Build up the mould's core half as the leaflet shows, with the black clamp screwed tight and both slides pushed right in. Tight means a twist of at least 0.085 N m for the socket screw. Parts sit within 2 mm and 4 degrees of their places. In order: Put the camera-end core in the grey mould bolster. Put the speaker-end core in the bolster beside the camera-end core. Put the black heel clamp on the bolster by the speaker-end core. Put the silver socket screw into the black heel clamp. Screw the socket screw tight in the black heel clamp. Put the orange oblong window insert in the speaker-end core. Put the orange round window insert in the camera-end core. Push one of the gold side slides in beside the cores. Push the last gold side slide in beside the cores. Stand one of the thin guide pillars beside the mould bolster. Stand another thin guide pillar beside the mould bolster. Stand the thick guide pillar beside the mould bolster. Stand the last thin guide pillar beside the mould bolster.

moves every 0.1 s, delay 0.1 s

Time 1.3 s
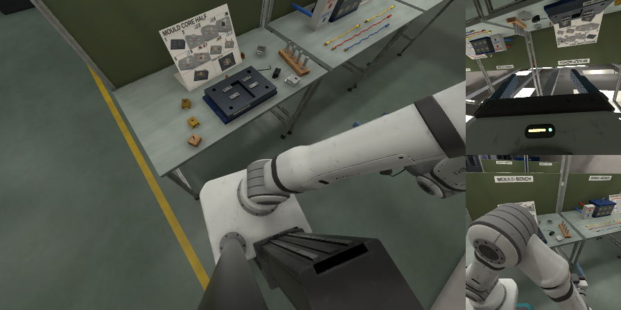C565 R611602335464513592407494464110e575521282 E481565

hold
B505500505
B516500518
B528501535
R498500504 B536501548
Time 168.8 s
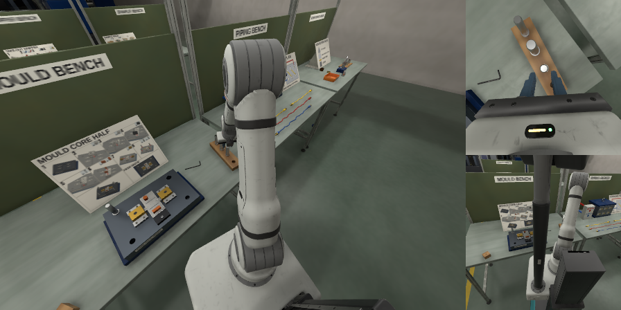C547 R491645409492592538598500521031e507523325 E471547

hold
R500500501
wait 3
R500500500500500500505
hold
hold
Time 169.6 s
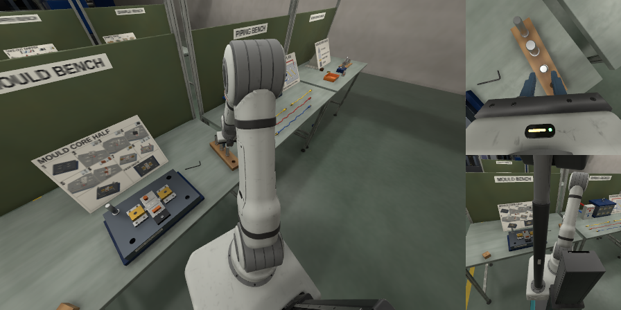C547 R491645410492592538598500521031e507523325 E471547

hold
R500504502
R499513505
R499519508
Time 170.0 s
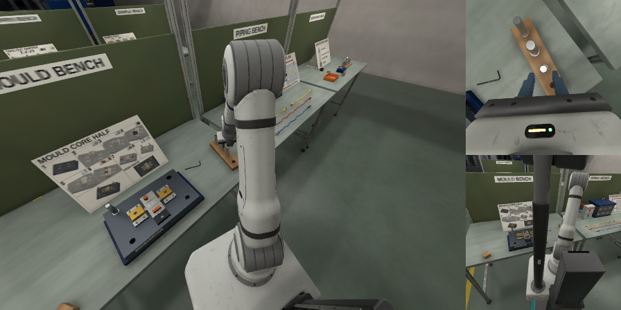C547 R491646410492592538598500521036e507523326 E471547

R499519508
R499517507
R499516506
R499513505500500499500
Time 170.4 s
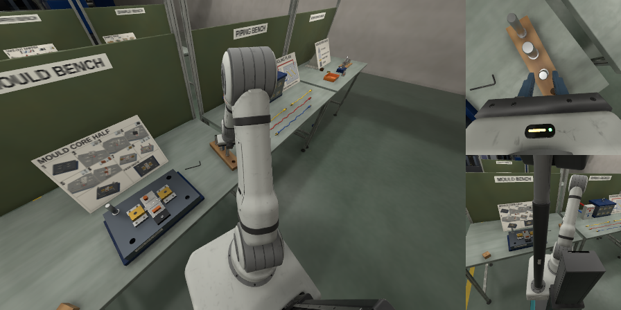C547 R490653413492592538598500521036e505528333 E471547

hold
hold
hold
hold
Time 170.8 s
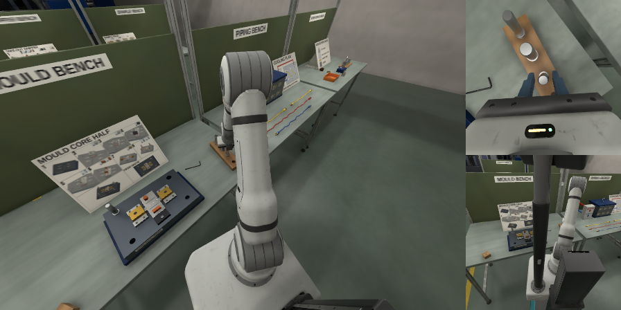C547 R490657415493592538598499521036e505530336 E471547

R500500500500500500464
hold
hold
hold
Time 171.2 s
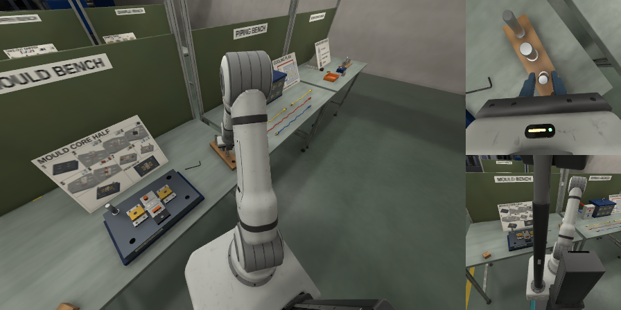C547 R490657414493592538598499521028e505529336 E471547

hold
hold
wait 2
R500491500
R499481499
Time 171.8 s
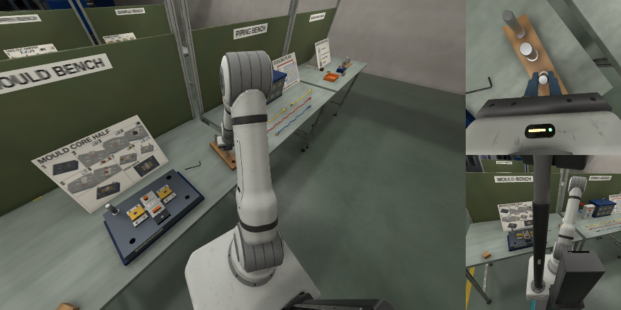C547 R490657414492592538598499521019e505529336 E471547

R496471495500498500500
R492468488500496500500
R483469476499494500500
R474472465498491499500
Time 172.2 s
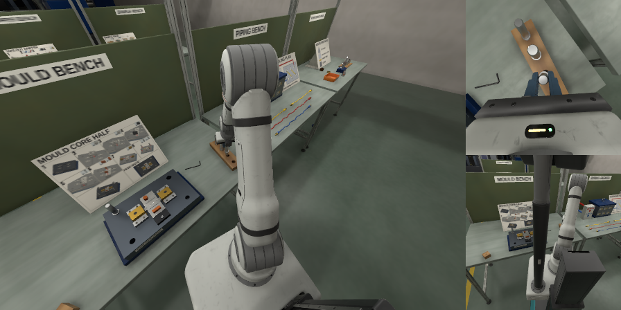C547 R488647412492592538597499523019e506525328 E471547

R469477459498489499500
R468481457498488499500
R467486455498488499500
R466488454498488500500
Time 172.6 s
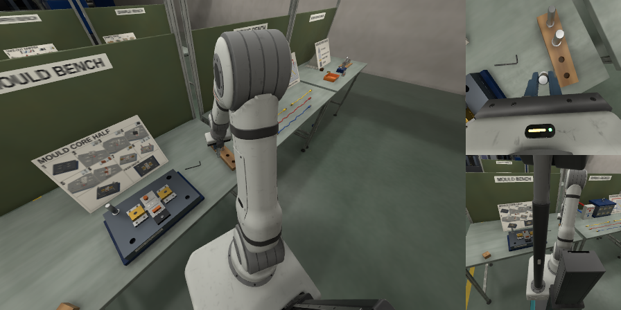C547 R477637396488593534593498537019e505518312 E471547

R466490454498487500500
R467491454499487500500
R466493453499487500500
R466494453499487500500
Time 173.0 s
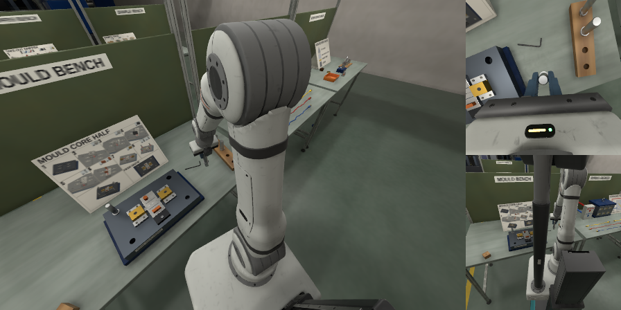C547 R463632377483594530585498553019e505514299 E471547

R466495454498487500500
R466496454498487501500
R466497453499488501500
R466499453500488501500
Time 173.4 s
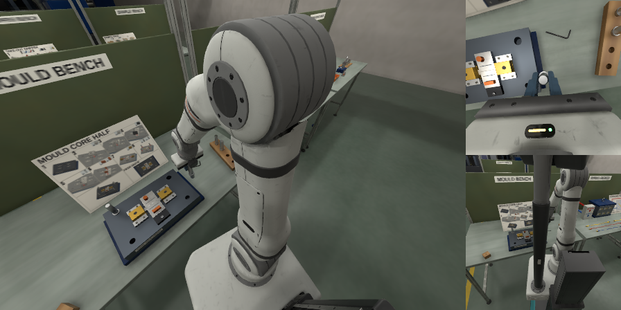C547 R448630357478594525573499568019e507513291 E471547

R465499453500487501500
R465500453499487501500
R466501453499487501500
R466502454500487501500
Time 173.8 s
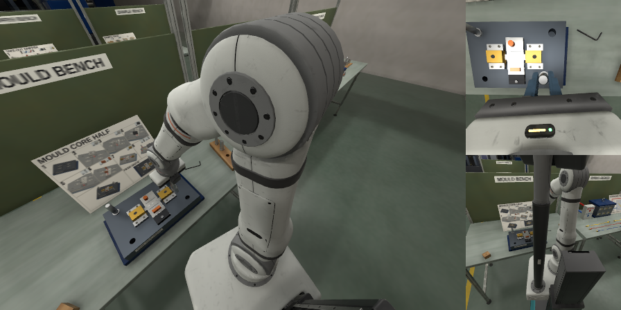C547 R434630337473594521560499580019e507513287 E471547

R465503454500487502500
R465505453500487502500
R466506453500487502500
R466508454500487502500
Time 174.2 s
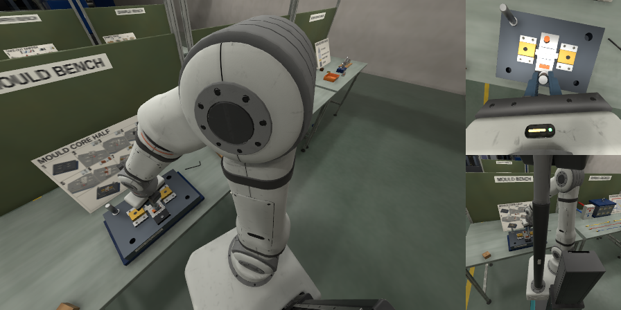C547 R420632318468594516544500590019e502513285 E471547

R466512455500488502500
R469516457501489502500
R476519467501491502500
R485519479500494501500
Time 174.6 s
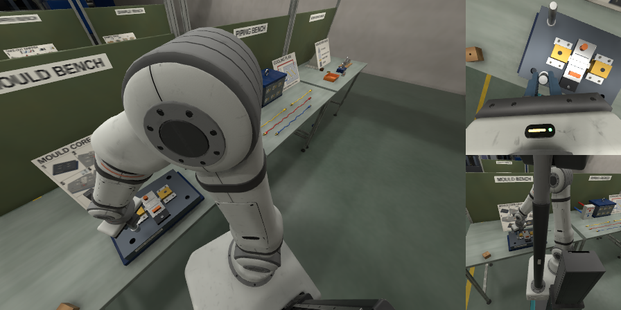C547 R407636299464593511528499596019e492515284 E471547

R493513491
R498505497
hold
hold
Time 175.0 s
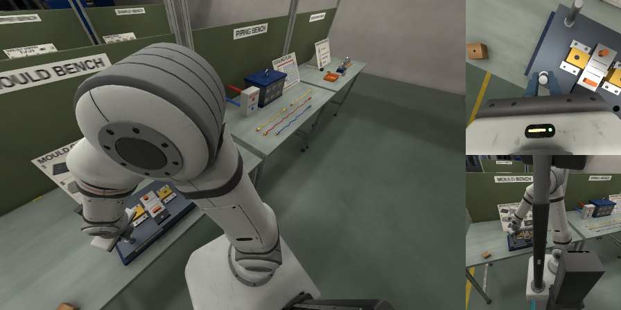C547 R403642293463592509523500597019e485517283 E471547

hold
R500499500
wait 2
R500503500
R499506501500499501500
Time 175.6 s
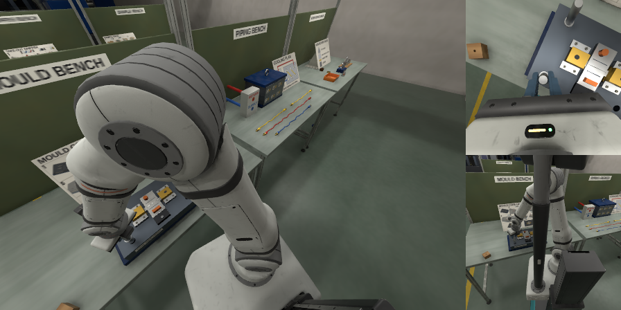C547 R402642293463592509523500597019e484517283 E471547

R499508501
R500509500
R501510500
R501511500
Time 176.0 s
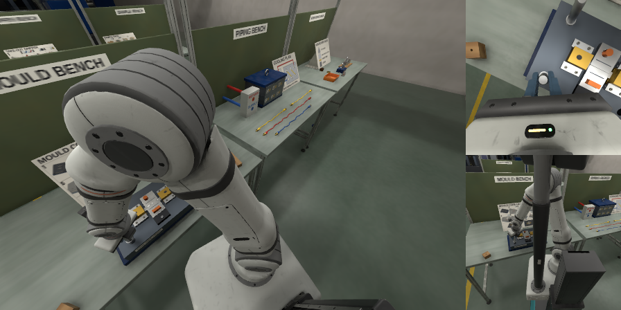C547 R402646293462592509522500598019e481518283 E471547

R501509500
R500507500
R500503500
hold
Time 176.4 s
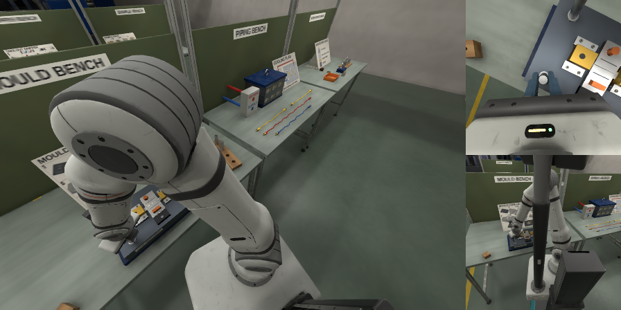C547 R402650293462592509522500598019e478520284 E471547

hold
R500501500500500500512
hold
hold
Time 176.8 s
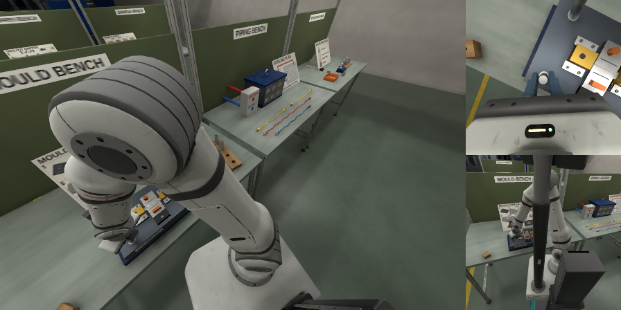C547 R402650293462592509522500598026e477520284 E471547

hold
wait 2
R504490499500500500510
R509480499
R513474501500501500500
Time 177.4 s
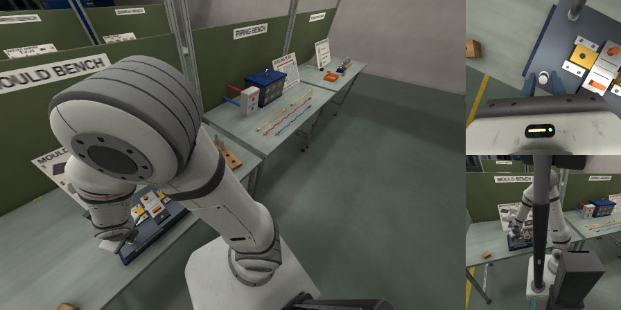C547 R403649293462592509522500598031e479519283 E471547

R516474506499503499500
R523477520498506498500
R530480534498509498500
R532485543498511498500
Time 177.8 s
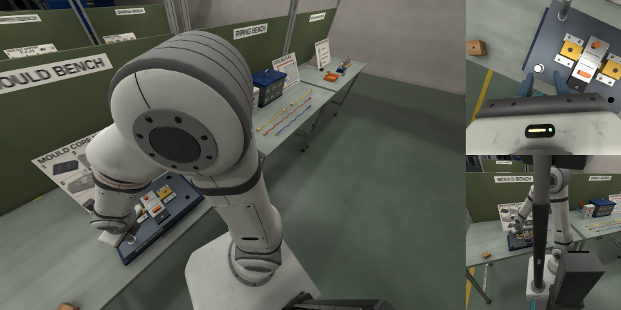C546 R410638297463592509526501596041e493515284 E471547

R532490545499512498500
R531493547500513499500
R531494549500513499500
R531496550501513499500
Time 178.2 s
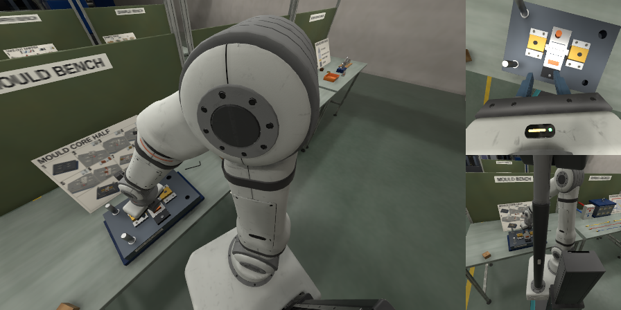C547 R423633316467593513542502591041e504513285 E471547

R530498550501514499500
R530498550502514499500
R530498551502513499500
R530500551502513499500
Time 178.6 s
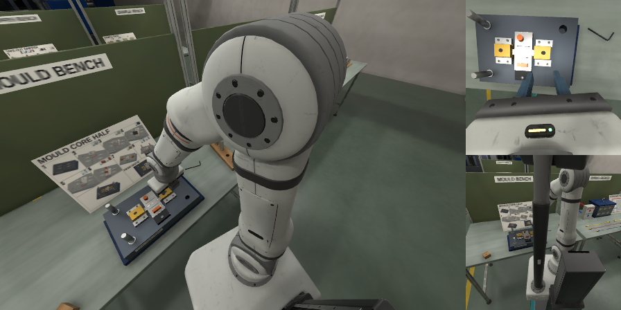C547 R436632336470594519559502581041e508513286 E471547

R530501552502514499500
R529502551502514499500
R529502551502513499500
R529503551502513499500
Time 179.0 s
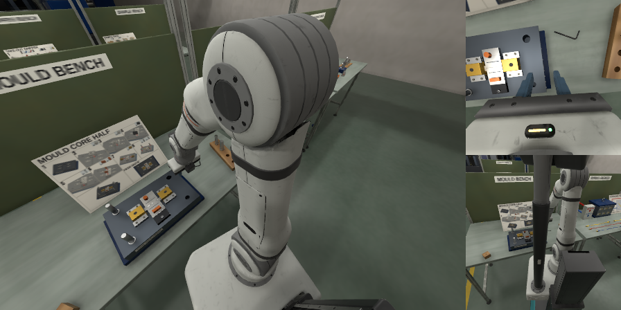C547 R448632357475593526573500568041e506513291 E471547

R529503552502513499500
R529505551501513499500
R529506551501513500500
R529507551501513500500
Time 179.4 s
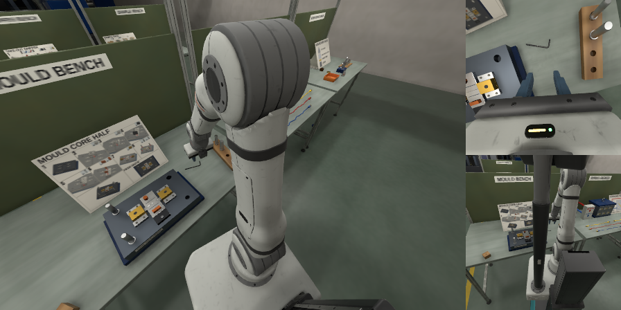C547 R460633379481593531584499554041e504515301 E471547

R528507551501513500500
R527509551501513500500
R526511551502512501500
R525515551502512501500
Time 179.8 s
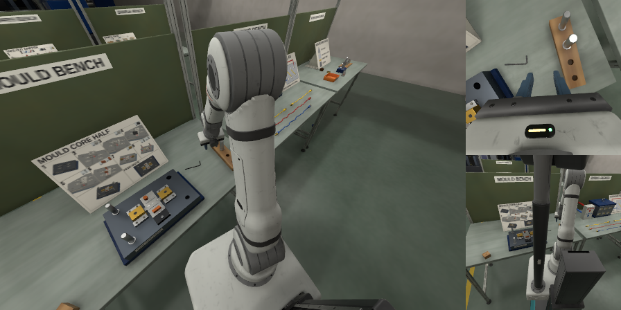C547 R471636400486593535593500537041e503519315 E471547

R523517548501511500500
R516519538501508500500
R510519526501505500500
R504512513
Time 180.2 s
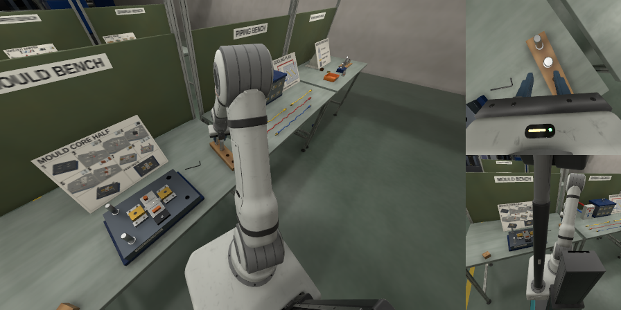C547 R480643419491592537597500524041e503526330 E471547

R501504505501501500500
R500500501
hold
hold
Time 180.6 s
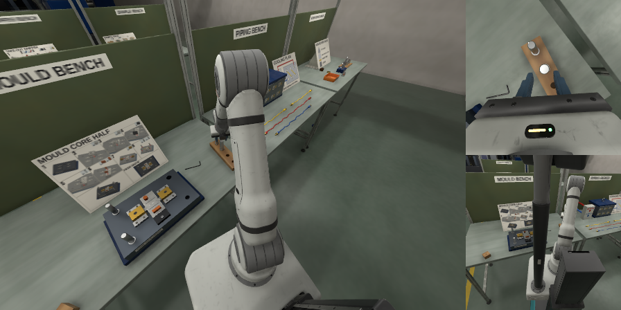C547 R481645422491592538598500521041e502528334 E471547

hold
hold
R501508503
R501516507
R500519509
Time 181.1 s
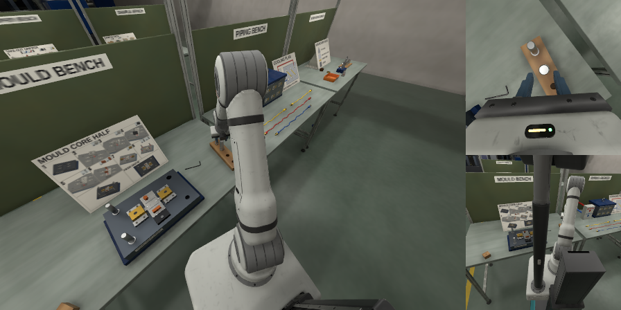C546 R481648423491592538598500521041e502529335 E471547

R499517508
R499515506
R499514505
R499508504
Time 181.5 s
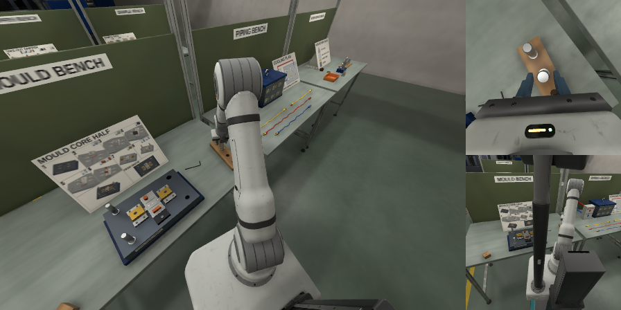C547 R481655426491592538598500521041e501534341 E471547

R500503501
hold
hold
R500500500500500500460
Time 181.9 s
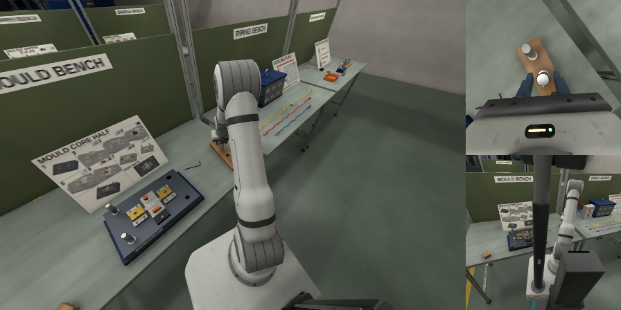C547 R481657427491592538598500521041e500535343 E471547

hold
hold
hold
hold
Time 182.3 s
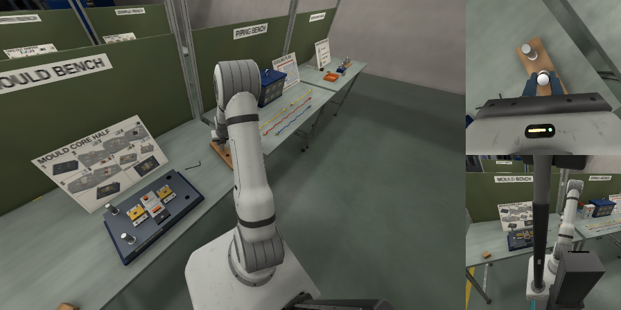C547 R481657427491592538598500521025e500535343 E471547

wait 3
R500491500
R499481499
R494473495500499500500
R487471488500497500500
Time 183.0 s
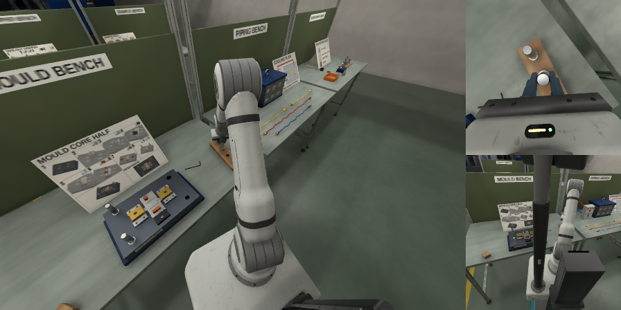C547 R481653427491592538598500521024e501534340 E471547

R476473478500494500500
R467477470499491500500
R462482465499490499500
R460485464499490500500
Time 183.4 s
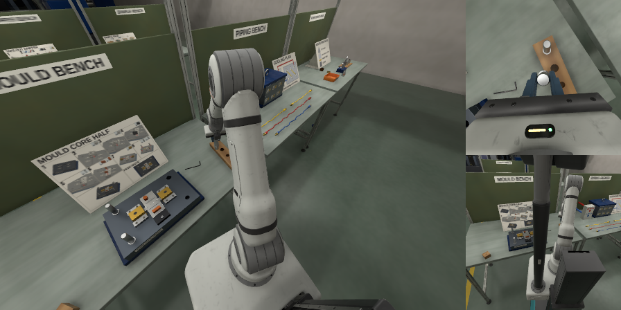C547 R472643418489592537596500529024e499527331 E471547

R460488463500490500500
R460489462500490500500
R459491462500490500500
R459493463499490501500
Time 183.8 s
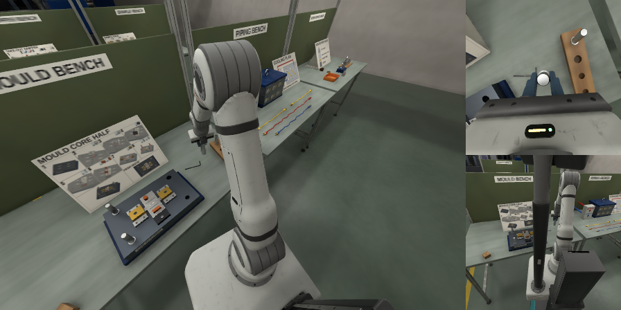C547 R455638403484593535590499543024e495522320 E471547

R459495462499489501500
R459496462500489500500
R459498462501489500500
R459500462500489501500
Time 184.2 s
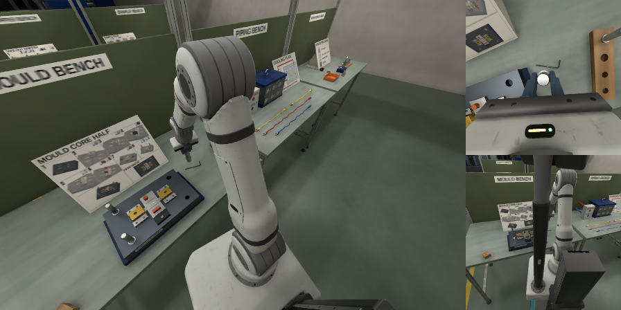C547 R438636387479593531583500556024e492520312 E471547

R459503463500490501500
R461507465500491501500
R471513473501493501500
R482515483500495501500
